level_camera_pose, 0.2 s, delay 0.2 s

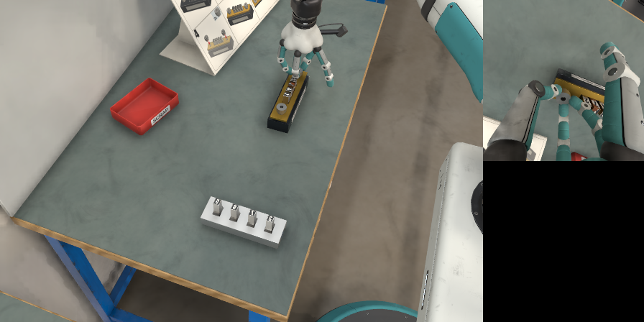R 148 864 964, 0 100 0, -78 0 -62, 20, tips 0 -18 147, 90 -29 145, 10 14 146, -11 15 147, -89 -29 145. Base. Camera 1783, 0 80 61, 100 0 0
R537716491500600500422500438020t500500500i500500500m500500500r500500500l500500500 B500500500

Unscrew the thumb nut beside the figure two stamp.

R537716491500600500425500434006t500509496i499500500m498494497r506491495
